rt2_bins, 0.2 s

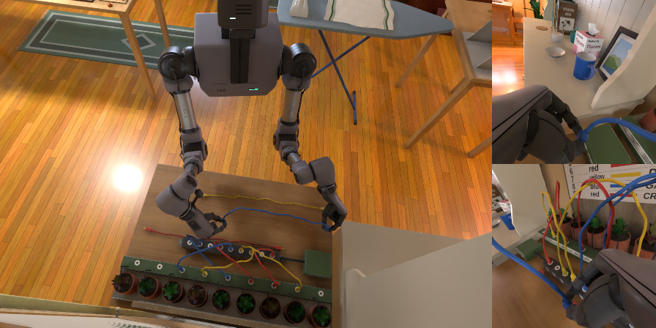R 527 -82 146, -32 61 -73, 94 25 -21, 0, tips 10 38 124, 21 56 126, 5 45 62, -12 43 56, -28 40 51. L 568 296 152, 59 -35 -73, -29 -93 21, 0, tips 14 -37 124, 21 -57 125, 5 -45 63, -12 -43 55, -28 -40 51. Base. Camera 847 -52 1158, -48 6 -87, 7 100 3

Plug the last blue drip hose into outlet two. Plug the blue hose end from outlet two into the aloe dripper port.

0 128 128 128 128 128 128 255 128 128 128 128 128 128 128 128 128 128 128 128 128 128 128 128 128 128 128 128 128 255 128 128 128 128 128 128 128 128 128 128 128 128 128 128 128 156 128 131
